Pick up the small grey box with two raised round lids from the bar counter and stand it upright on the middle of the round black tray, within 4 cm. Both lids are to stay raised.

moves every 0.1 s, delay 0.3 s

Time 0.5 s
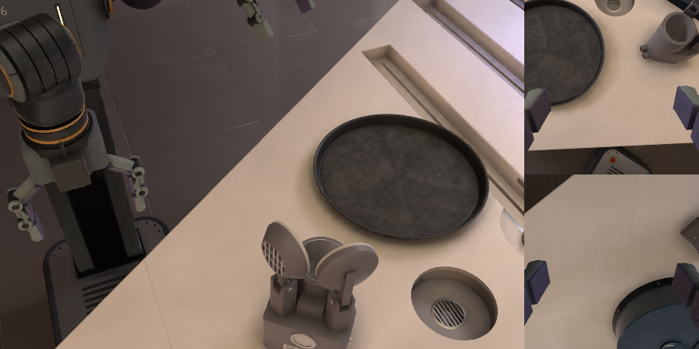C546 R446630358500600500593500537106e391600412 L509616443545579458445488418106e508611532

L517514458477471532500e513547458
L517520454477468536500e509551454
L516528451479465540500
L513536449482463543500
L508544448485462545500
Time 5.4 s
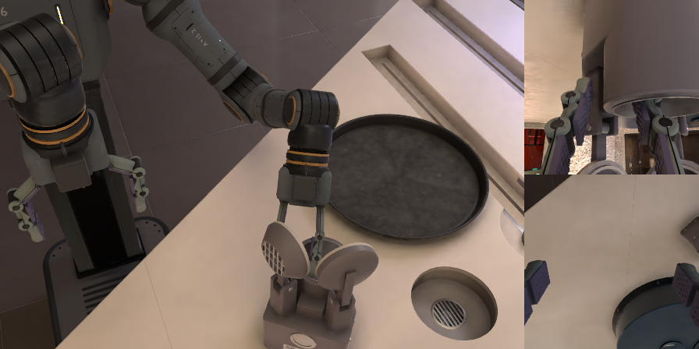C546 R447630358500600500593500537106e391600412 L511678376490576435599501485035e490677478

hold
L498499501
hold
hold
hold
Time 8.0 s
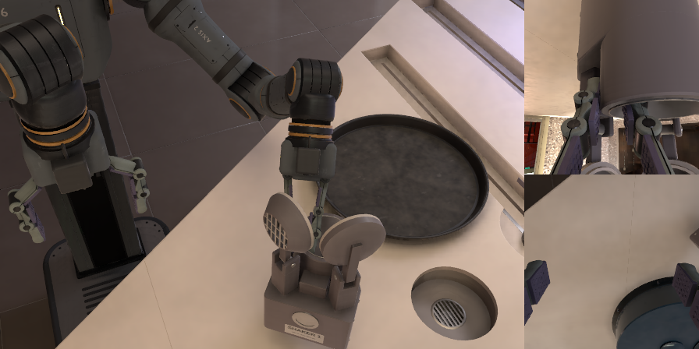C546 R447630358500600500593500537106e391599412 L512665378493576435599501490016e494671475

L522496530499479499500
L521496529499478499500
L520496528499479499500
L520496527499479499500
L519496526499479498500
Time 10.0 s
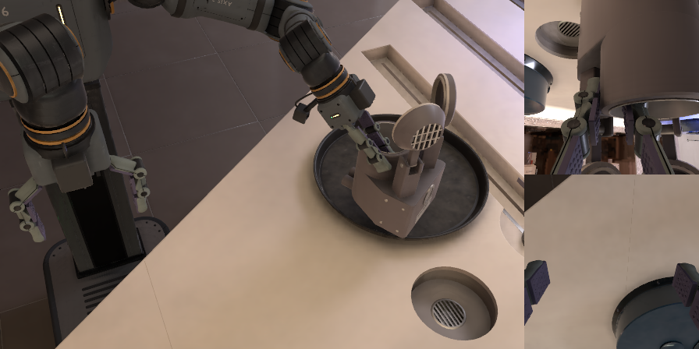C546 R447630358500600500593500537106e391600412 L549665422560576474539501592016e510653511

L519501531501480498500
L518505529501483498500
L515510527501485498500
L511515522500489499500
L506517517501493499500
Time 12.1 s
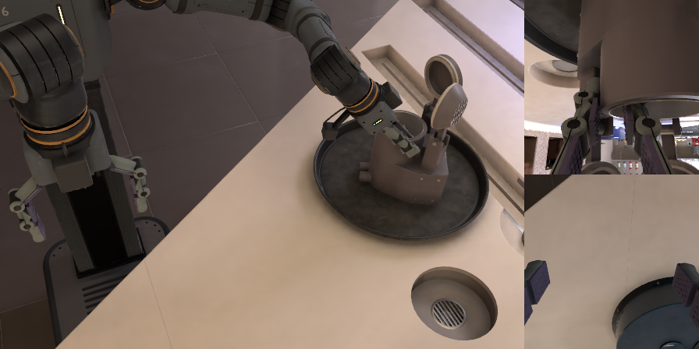C546 R447630358500600500593500537106e391600412 L565677442565575506491501600016e511649517

hold
L498498502500500500519
hold
hold
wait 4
L496494502
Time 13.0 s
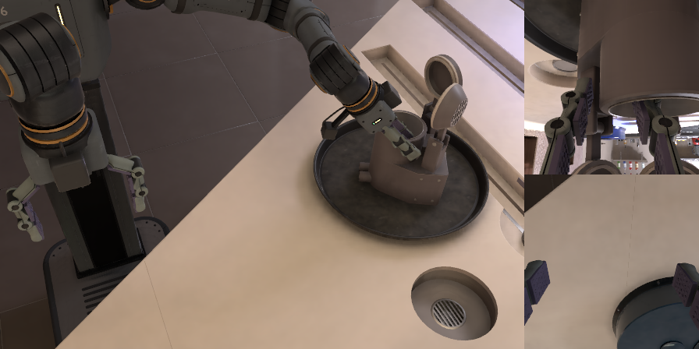C546 R447630358500600500593500537106e391600412 L564676442565576506491501600035e511649517

L492489502501501500513
L486479501501502500500
L480471500500503500540
L474462499500504500540
L470456499500504500540
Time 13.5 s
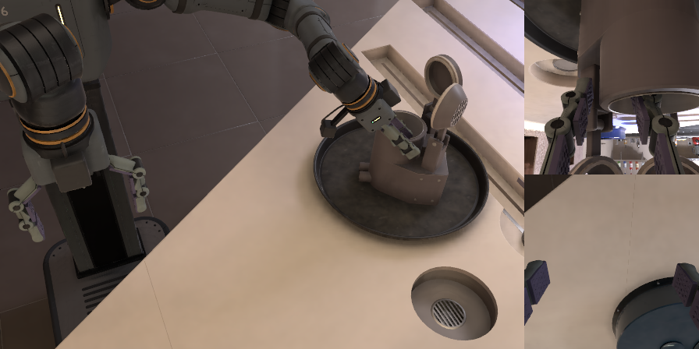C546 R447630358500600500593500537106e391600412 L563675442565576506491500600036e511648517

L469457499500504500540
L473461500500504500529
L479472501500504500500
L486480502
L491489503
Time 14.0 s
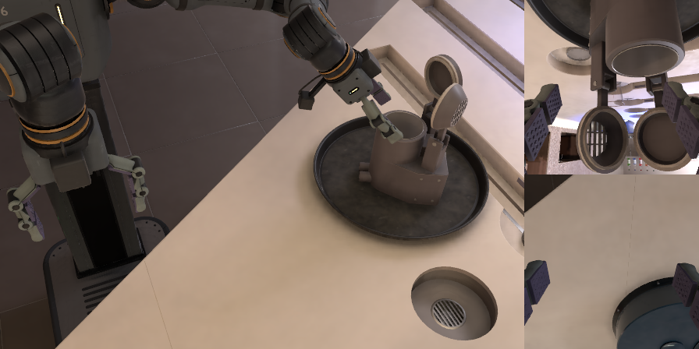C546 R447630358500600500593500537106e391600412 L551657440566575501498500600103e513641516

L495494502
hold
hold
hold
hold
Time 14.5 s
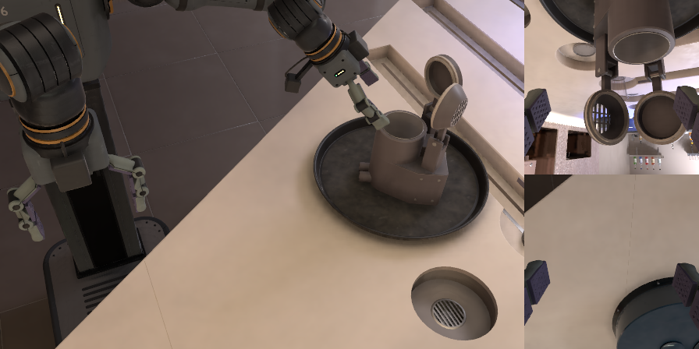C546 R447630358500600500593500537106e391600412 L548652440566576500500500600106e513642515

hold
L499499503
hold
hold
L498499502
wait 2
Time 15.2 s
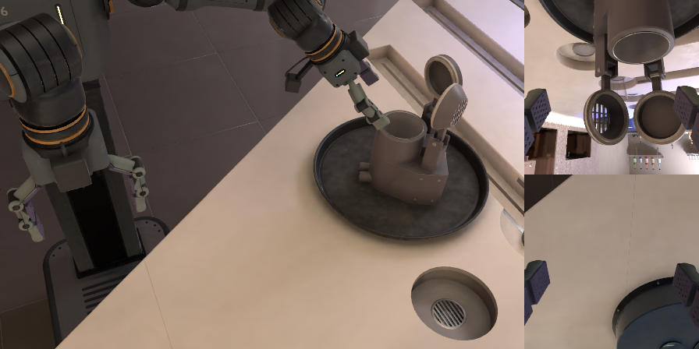C546 R447630358500600500593500537106e391600412 L548652441566575500500500600106e513641515

hold
hold
hold
hold
hold
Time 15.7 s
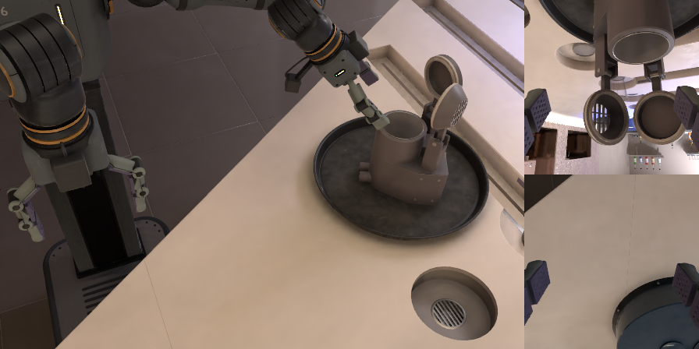C546 R447630358500600500593500537106e391600412 L548652440566575500500500600106e513640515

hold
hold
hold
hold
hold
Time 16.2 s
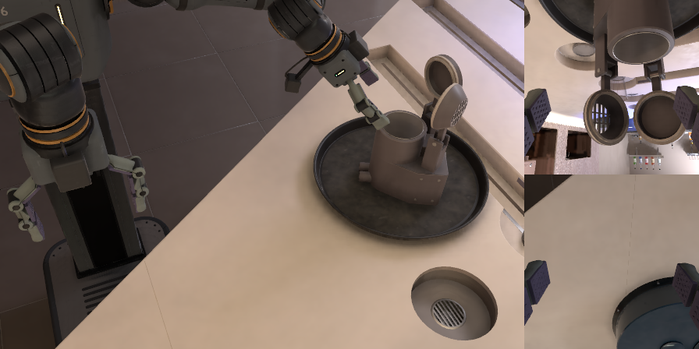C546 R447630358500600500593500537106e391600412 L548652441566575500500500600106e513640515

done
